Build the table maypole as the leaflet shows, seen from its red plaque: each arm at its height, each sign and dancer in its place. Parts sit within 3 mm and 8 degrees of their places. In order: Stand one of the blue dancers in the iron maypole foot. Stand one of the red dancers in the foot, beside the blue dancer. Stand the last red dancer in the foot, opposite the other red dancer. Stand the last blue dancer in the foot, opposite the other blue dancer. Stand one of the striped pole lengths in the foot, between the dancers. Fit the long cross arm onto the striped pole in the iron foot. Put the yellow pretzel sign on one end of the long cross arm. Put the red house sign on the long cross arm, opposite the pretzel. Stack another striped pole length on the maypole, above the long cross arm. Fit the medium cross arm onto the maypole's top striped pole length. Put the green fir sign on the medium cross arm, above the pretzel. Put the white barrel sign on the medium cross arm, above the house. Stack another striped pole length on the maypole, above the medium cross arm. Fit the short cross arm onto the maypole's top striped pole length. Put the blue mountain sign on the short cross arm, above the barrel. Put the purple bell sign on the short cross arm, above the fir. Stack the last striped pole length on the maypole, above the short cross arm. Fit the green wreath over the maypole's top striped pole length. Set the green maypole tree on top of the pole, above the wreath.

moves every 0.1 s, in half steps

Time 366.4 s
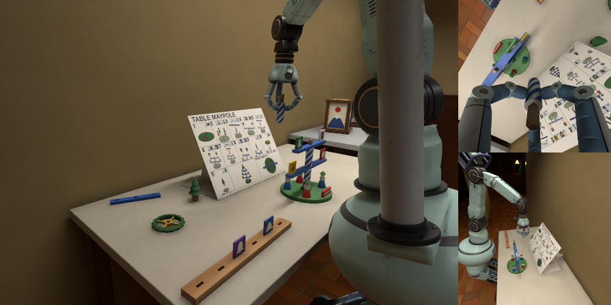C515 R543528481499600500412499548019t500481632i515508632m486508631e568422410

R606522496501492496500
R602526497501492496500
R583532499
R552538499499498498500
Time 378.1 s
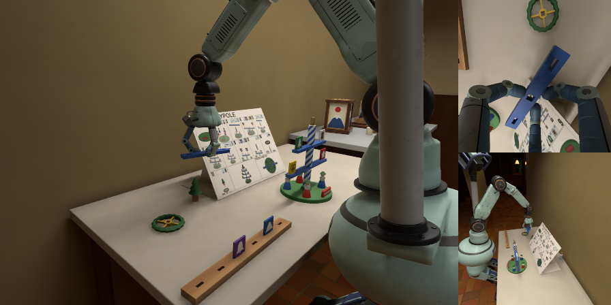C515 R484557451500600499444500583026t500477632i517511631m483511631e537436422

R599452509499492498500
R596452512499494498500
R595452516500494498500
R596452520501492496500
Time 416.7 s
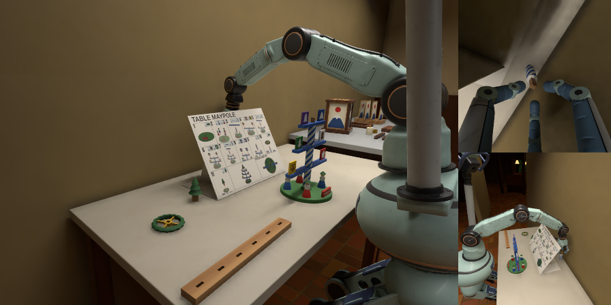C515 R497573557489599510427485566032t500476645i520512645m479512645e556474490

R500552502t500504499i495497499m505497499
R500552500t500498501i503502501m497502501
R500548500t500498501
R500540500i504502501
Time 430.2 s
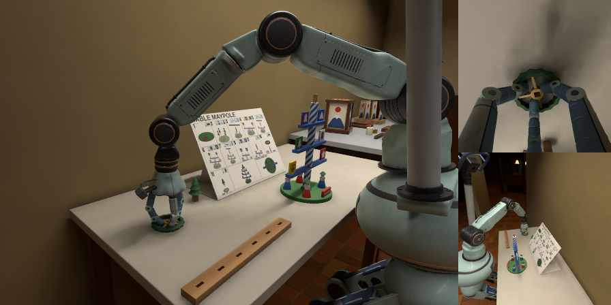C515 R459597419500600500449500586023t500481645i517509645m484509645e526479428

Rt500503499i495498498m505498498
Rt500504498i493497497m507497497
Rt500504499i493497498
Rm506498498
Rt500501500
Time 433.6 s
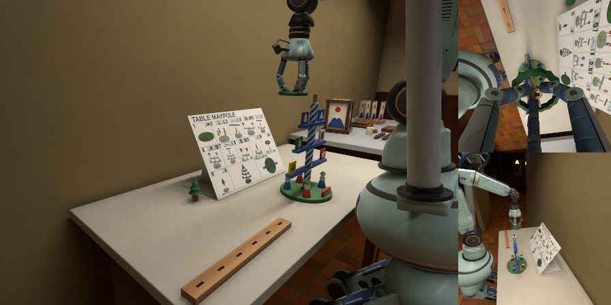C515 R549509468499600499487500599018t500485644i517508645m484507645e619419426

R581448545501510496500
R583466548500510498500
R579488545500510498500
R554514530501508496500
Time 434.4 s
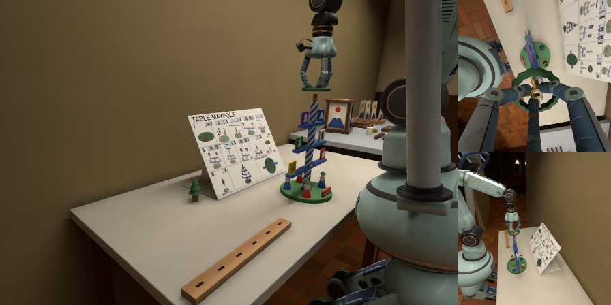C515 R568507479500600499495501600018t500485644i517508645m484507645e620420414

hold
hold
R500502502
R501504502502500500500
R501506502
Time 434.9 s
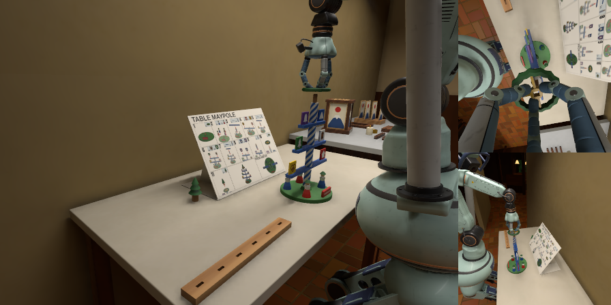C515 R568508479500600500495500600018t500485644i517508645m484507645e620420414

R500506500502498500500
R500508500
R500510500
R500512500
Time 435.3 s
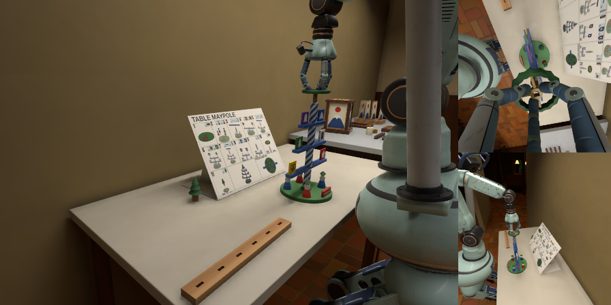C515 R568510479500600501494499600018t500485644i517508645m484507645e620420414

R500512500
R500512500
R500510500
R500510500
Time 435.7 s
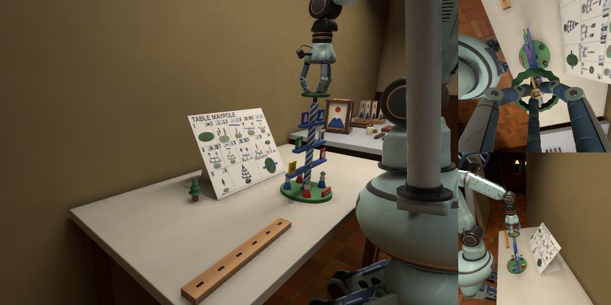C515 R568512479500600501494499600018t500485644i517508645m484507645e620420415

R500512500
R500512500
R500512500
R500510500
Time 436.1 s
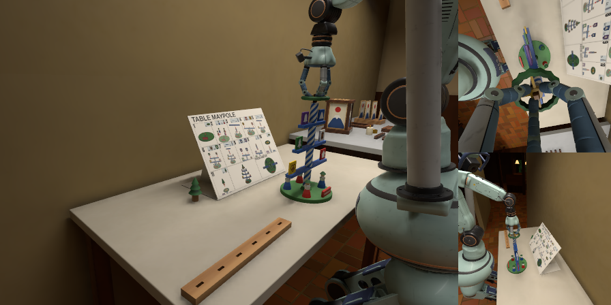C515 R568515479500600501494499600018t500485644i517508645m484507645e619420415

R500510500
R500508500
R500506500
R500506500
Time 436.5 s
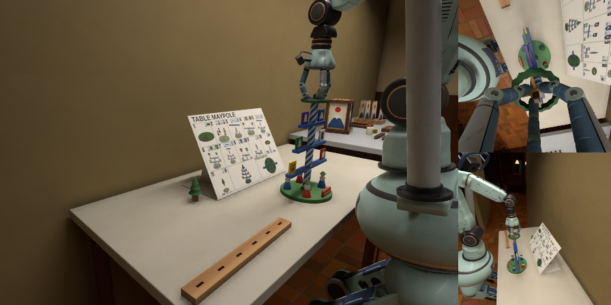C515 R568517479500600501494499600018t500485644i517508645m484507645e618420416

R500506500
hold
R500500500
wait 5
Ri497499499m503499499
Ri499500500m501500500
R500488500t500499500i501500500m499501500
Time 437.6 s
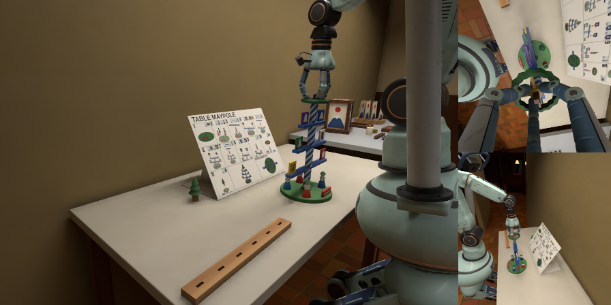C515 R568517479500600501494499600019t500485644i517507645m484507645e618419416

R500464500
R494444499500498500500
R479436495500490500500m501500500
R457450491500482500500t500498501i500502500m500501500
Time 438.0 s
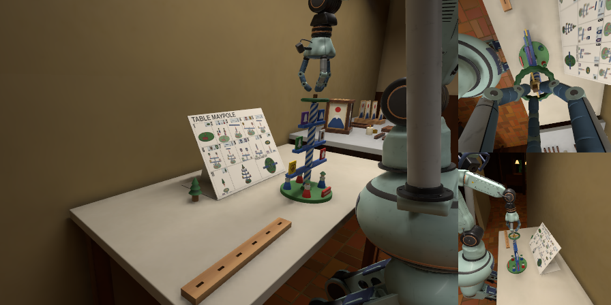C515 R566506479500600501491499600020t500484644i518507645m483508645e621420414

R435482488500472500500t500496502i500502501m499502501
R421510484498466500500t500496502i501503501
R416528483498464500500t500497501m499502501
R416536483500464500500
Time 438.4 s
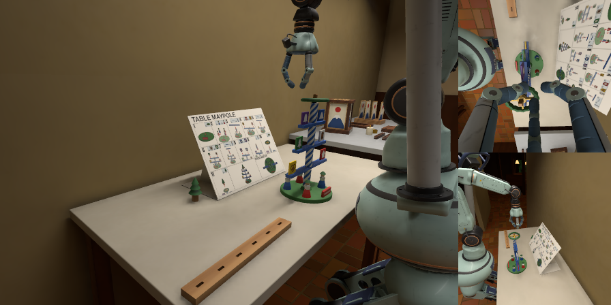C515 R551506475501600501468499595025t500480646i518510646m482510646e617419425

R416542483500464502500
R418546483500464502500
R418550483498462501500m499501500
R416550483498462501500
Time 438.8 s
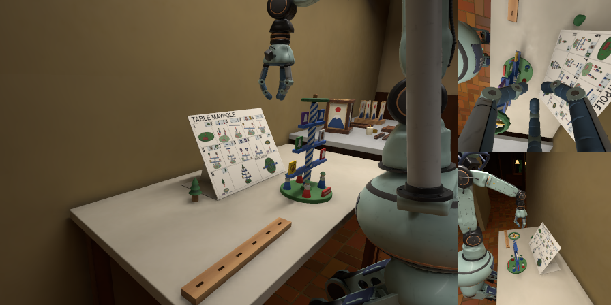C515 R533516472501600501444500583026t500479646i519510646m482510646e605420435

R416550483500464502500
R416550483500464502500
R416550483500464502500
R416550483500464502500
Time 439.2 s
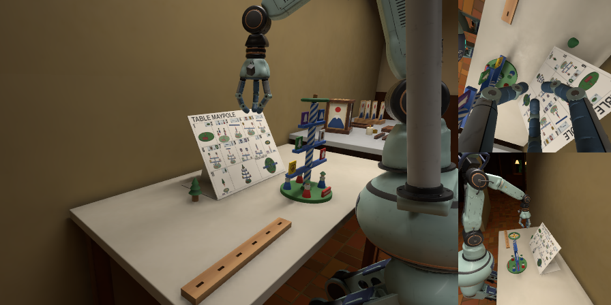C515 R515526468501600500424500565027t500479646i519510646m481511646e588424442

R418548483500462502500
R418548483500462502500
R418550483500464502500
R418550483500464502500
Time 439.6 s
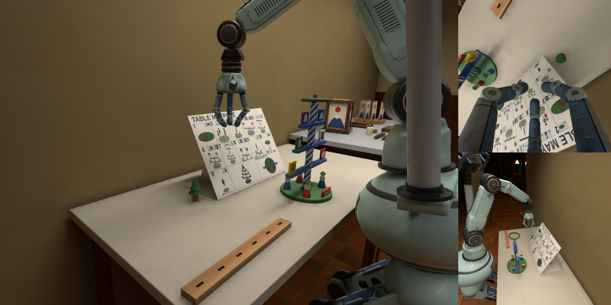C515 R497537464501600500409501542027t500479646i519510646m481511646e571431445

R415550485500464502500
R418548483500464502500
R421546484500466502500
R431542487500470502500
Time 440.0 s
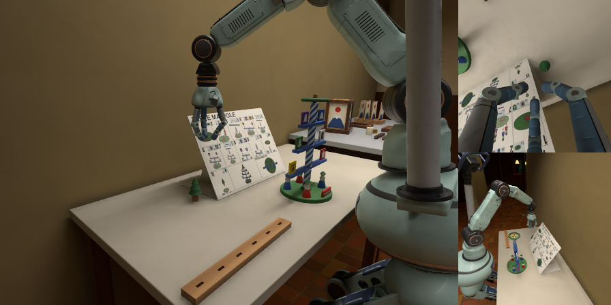C515 R480547461501600500401501517027t500479646i519510646m481511646e554442446

R447532491500476502500
R467520494500484502500
R486508497
hold
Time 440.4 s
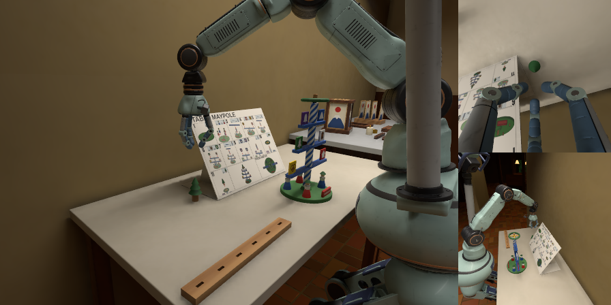C515 R472552459501600500400501504027t500479646i519510646m481511646e548449446

hold
hold
R500526500t500488500i510506500m490505500
R500554500
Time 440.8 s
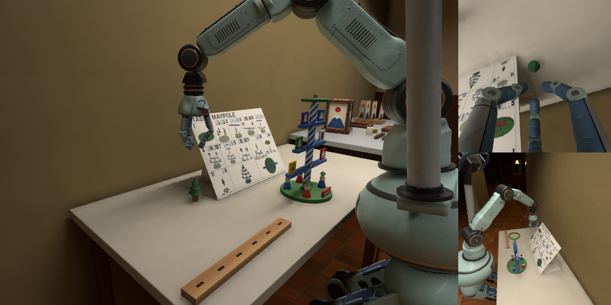C515 R472554459500600500400500504030t500477646i520511646m480512646e547449446

R500576500
R500588500
R500594500
R500592500
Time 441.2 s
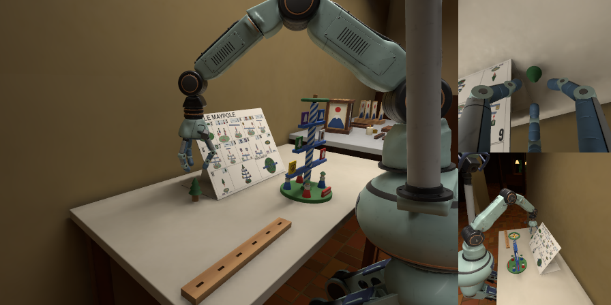C515 R472572459500600499400500504049t500467646i528516646m472516646e541457448

R500584500
R500574500
R500556502
R502540500
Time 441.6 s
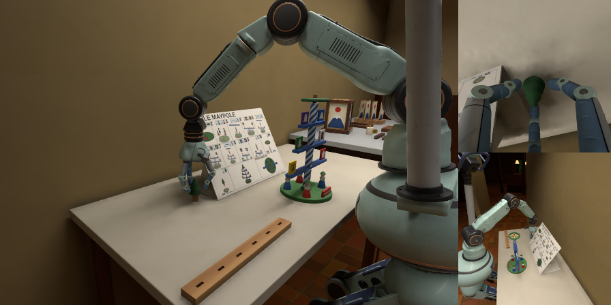C515 R472588459500600499400500504050t500467646i528516646m472516646e535466449

R500520500
hold
hold
hold
Rt500504500i496498500m504498500
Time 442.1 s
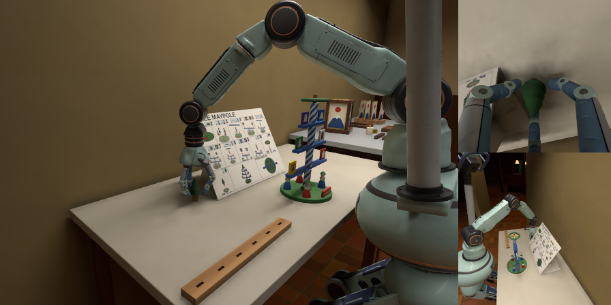C515 R472590459500600500400500504050t500467646i528516646m472516646e534468449

R500500500
hold
Rt500504500i496498500m504498500
Ri496498500m504498500
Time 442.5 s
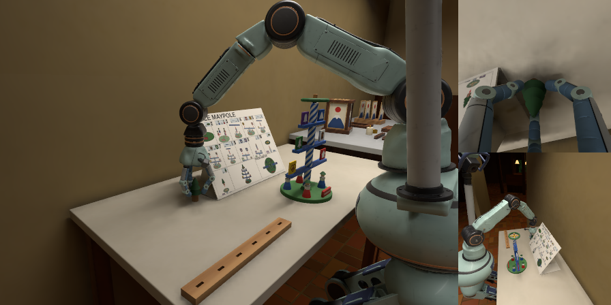C515 R472590459500600500400500504039t500472646i524514646m476514646e534468449

Rt500504500i496498500
Rt500504500i496498500m504498500
Rt500500501i499499500m501500500
Rt500504498i493496497m507496497
hold
R500496500t500506498i492495497m507496498
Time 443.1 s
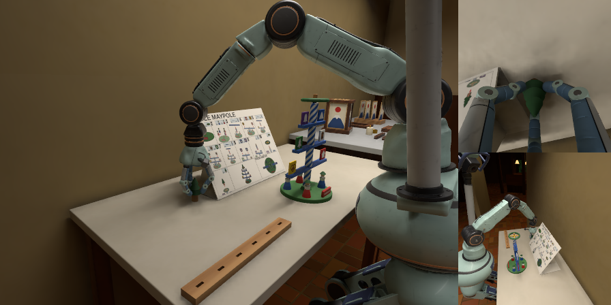C515 R472590459500600500400500504031t500476645i520512646m481511645e534468449

R500490500
R500478500
R500460500i495497498
R504438501
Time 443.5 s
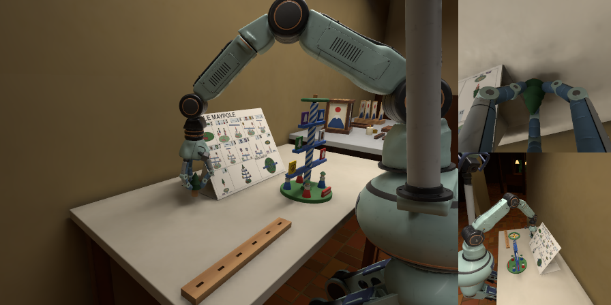C515 R472583459500600500400500504029t500477646i519511646m481511646e536464449

R506410501
R510394501
R514390501
R527392507
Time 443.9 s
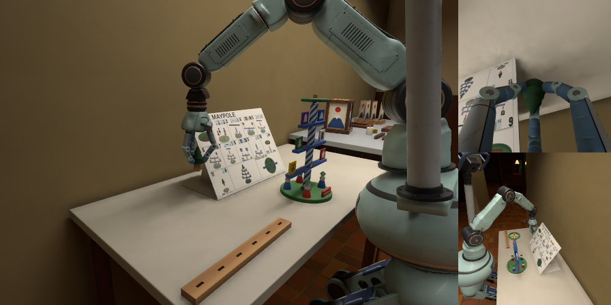C515 R474561459499600500400499504029t500477646i519511646m481511646e545452447

R545402511500498498500
R561412513
R574422517500498498500
R584428519
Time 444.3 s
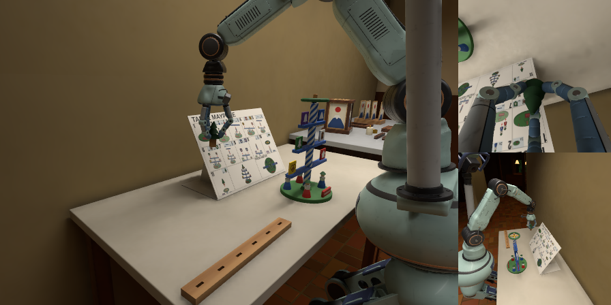C515 R488542463499600500400499503029t500477646i519511646m481511646e560438446

R590434519500498498500
R590436519500496498500
R590436521
R592436521499498498500
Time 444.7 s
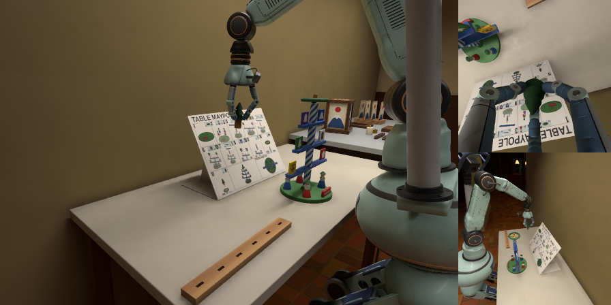C515 R508528467499600500400499501029t500477646i519511646m481511646e580427444

R590438521499498498500i496496498
R590436521500498498500
R590438519500498498500
R590438519500498498500
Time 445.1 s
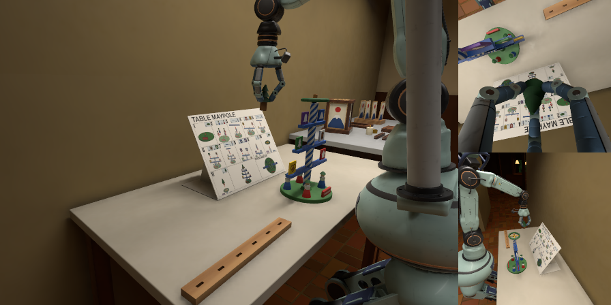C515 R527514471499600500400499499029t500477646i520511646m481511646e599421438

R590438521500498498500
R592436521
R594436522501496496500
R594442520
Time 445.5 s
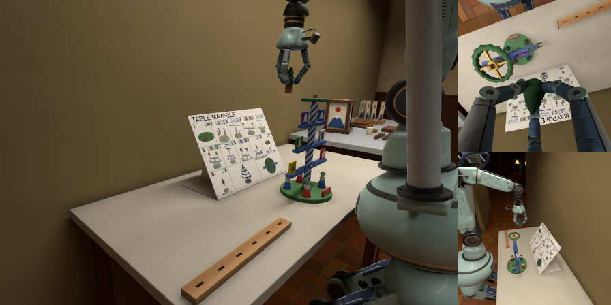C515 R547501475499600500400499497029t500477646i520511646m481511646e615419427

R594444522
R590460521500498498500
R580486518
R556514514m504496498
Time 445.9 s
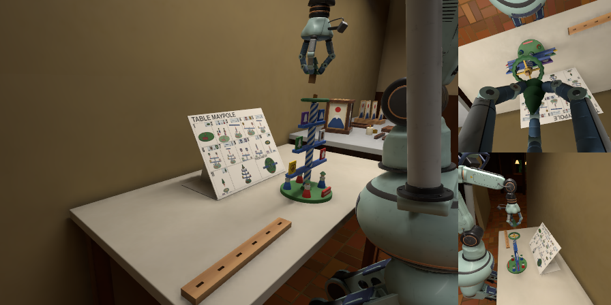C515 R565495479499600500400499496029t500477646i520511646m481511646e622420414

R529534509501498496500
R511536505
R504518501
R502504500500500500500
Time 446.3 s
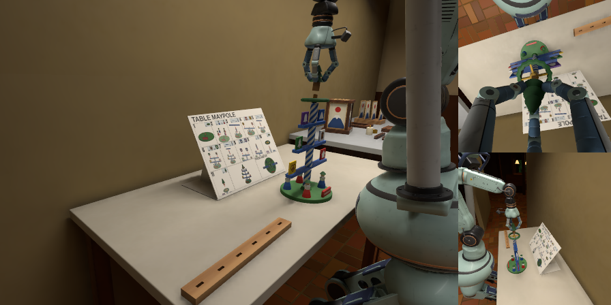C515 R568500480500600500400500495029t500477646i520511646m481510646e621420413

R500500500
hold
R498502501500500498500
R498504501499496496500
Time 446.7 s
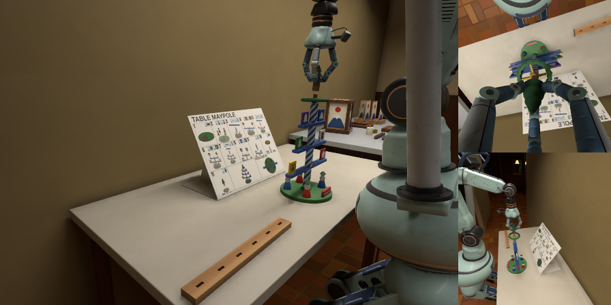C515 R568500480501600500400501495029t500477646i520511646m481510646e621420413

R500506502499494496500
R500508502499494496500
R500508502
R498506501499498498500
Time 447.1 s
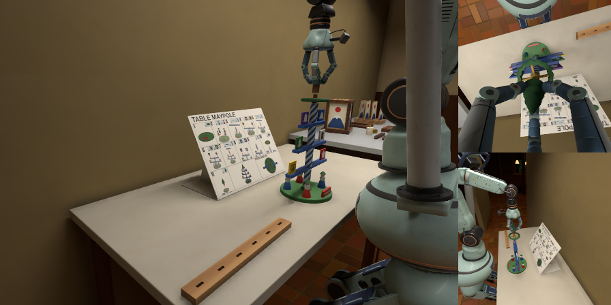C515 R568502480504600500400503491029t500477646i520511646m481510646e619420415

R500504500
R500504500500500500500
R500504500
R500506500
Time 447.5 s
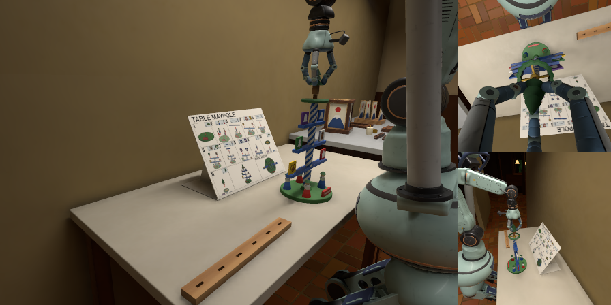C515 R567503480504600499400504491029t500477646i520511646m481510646e619420416

R500506500
R500508500
R500510498
R500510500
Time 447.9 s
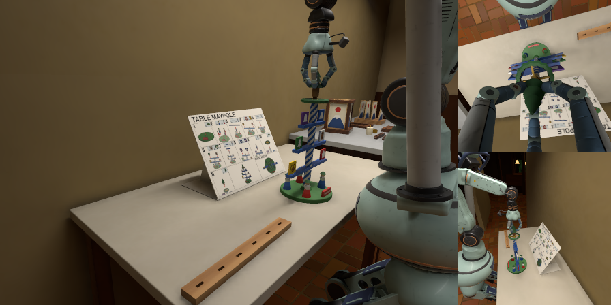C515 R568505480504600499400504491029t500477646i520511646m481510646e619420416

R500510500
R500510500
R500508500
R500508500
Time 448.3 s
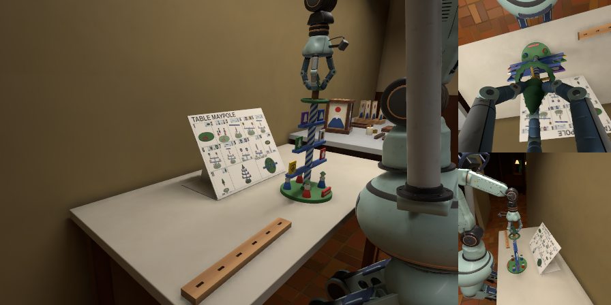C515 R568507480504600499400504491029t500477646i520511646m481510646e618419417

R500506500
R500504500
R500500500
hold
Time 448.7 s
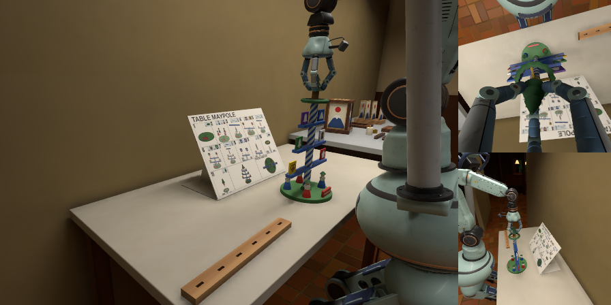C515 R568507480504600499400504491029t500477646i520511646m481510646e618419417

hold
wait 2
Rt500505498i496496499m504498498
Rt500503499i498498499m502499499
Rt500501500i499500500m500499500
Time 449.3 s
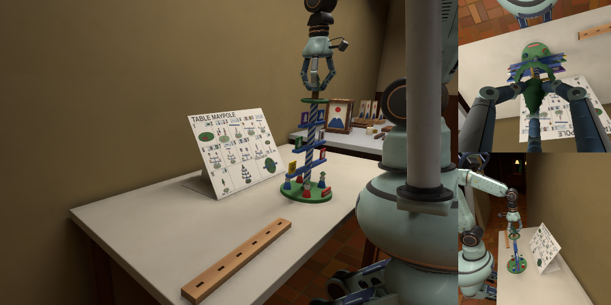C515 R568507480504600499400504491029t500477646i520511646m481511646e618419417

Rt500498500i501501500m498500500
Rt500496500i503502500m497502500
Rt500491500i508504500m492505500
Rt500491500i509505500m491506500
